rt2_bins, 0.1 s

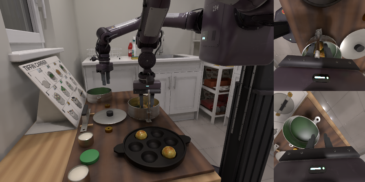R 625 -269 874, 0 0 -100, -43 -90 0, 30. L 390 44 840, -1 0 -100, 100 -1 -1, 31. Base. Camera 428 645 1115, 1 -95 -31, -100 0 -2

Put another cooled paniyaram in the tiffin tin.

0 128 128 128 128 128 128 185 128 127 126 128 128 128 187 128 128 128
